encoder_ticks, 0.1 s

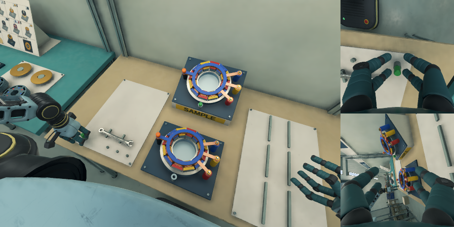R joints 12 103 -66 116 -150 -46 27, 364 -287 1065, 54 80 -26, -14 -22 -97, 69, tips 19 -43 131, 19 43 131, -19 42 131, -19 -42 131. L joints 58 109 -103 119 76 -48 -69, 233 479 928, -1 0 -100, -11 99 0, 22, tips 19 20 131, 19 -19 131, -19 -20 131, -19 19 131. Torso joints 843. Base. Camera 117 27 1531, 51 21 -83, 38 -93 0
2187,3225,1297,3369,338,1523,2351,69,19,-43,131,19,43,131,-19,42,131,-19,-42,131,2704,3286,881,3398,2915,1505,1258,22,19,20,131,19,-19,131,-19,-20,131,-19,19,131,843,0,0,2048

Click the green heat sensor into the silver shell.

2187,3225,1297,3369,338,1523,2351,69,19,-43,131,19,42,131,-19,43,131,-19,-43,131,2703,3285,879,3396,2913,1509,1259,22,19,18,131,19,-18,130,-19,-18,131,-19,19,130,843,0,0,2048
